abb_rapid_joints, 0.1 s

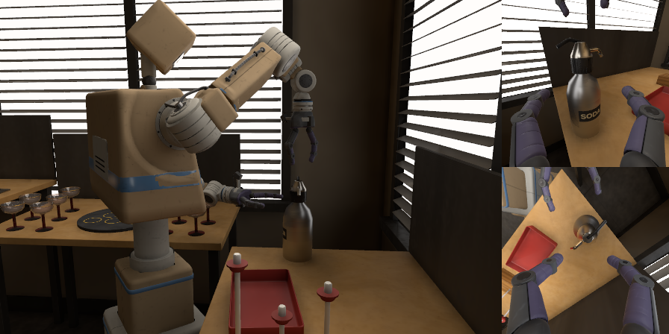R joints 130 -3 -125 67 -74 49 146, 450 -121 1109, 0 0 -100, 99 14 0, 69, tips 0 -43 146, 0 43 147. L joints 20 29 -57 103 -6 4 121, 400 -20 960, 47 -88 0, -88 -47 -1, 115, tips 0 66 146, 0 -65 147. Torso joints 523. Base. Camera -295 -1030 1286, 52 84 -17, 85 -52 -1
T_ROB_R: MoveAbsJ [129.9,-2.7,-124.7,66.7,-73.7,49.3,146.5], vmax, fine, tool0;
T_ROB_R: g_MoveTo 69.4;
T_ROB_R: Set_thumb [0.0,-43.4,146.2];
T_ROB_R: Set_index [0.0,42.6,146.8];
T_ROB_L: MoveAbsJ [20.2,29.2,-56.5,103.4,-5.7,4.0,121.1], vmax, fine, tool0;
T_ROB_L: g_MoveTo 114.6;
T_ROB_L: Set_thumb [0.0,66.2,145.9];
T_ROB_L: Set_index [0.0,-65.1,146.8];
Set_torso [522.6];
Set_base [0.0,0.0,0.0];

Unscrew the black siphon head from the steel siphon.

T_ROB_R: MoveAbsJ [129.8,-2.6,-124.4,66.9,-73.7,49.0,146.7], vmax, fine, tool0;
T_ROB_R: g_MoveTo 63.7;
T_ROB_R: Set_thumb [0.0,-38.4,146.2];
T_ROB_R: Set_index [0.0,37.6,146.8];
T_ROB_L: MoveAbsJ [20.3,28.9,-56.6,103.0,-5.6,4.2,120.9], vmax, fine, tool0;
T_ROB_L: g_MoveTo 110.6;
T_ROB_L: Set_thumb [0.0,62.2,145.9];
T_ROB_L: Set_index [0.0,-62.1,146.8];
Set_base [0.0,0.1,0.0];
